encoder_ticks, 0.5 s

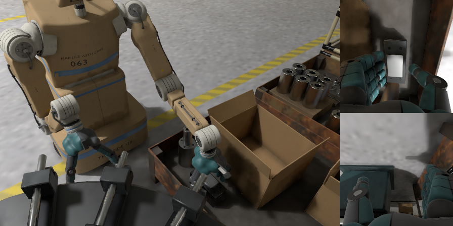R joints 30 3 138 -4 -110 -84, 551 -202 369, 47 0 -88, 0 100 0, 156, tips 0 -96 181, 43 93 184, 14 93 184, -14 93 184, -43 93 184. L joints 74 12 53 4 -97 102, 762 192 246, 1 13 -99, -1 -99 -13, 69, tips 0 49 180, 43 -45 184, 14 -45 184, -14 -45 184, -43 -45 184. Torso joints 7. Camera 1175 -322 1167, -60 45 -66, 60 80 0
2388,2079,3617,2008,791,1097,156,0,-96,181,43,93,184,14,93,184,-14,93,184,-43,93,184,2886,2182,2645,2090,946,3211,69,0,49,180,43,-45,184,14,-45,184,-14,-45,184,-43,-45,184,7

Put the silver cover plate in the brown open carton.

2388,2079,3617,2007,791,1097,156,0,-96,181,43,93,184,14,93,184,-14,93,184,-43,93,184,2886,2181,2636,2089,955,3211,68,0,49,180,43,-45,184,14,-45,184,-14,-45,184,-43,-45,184,7
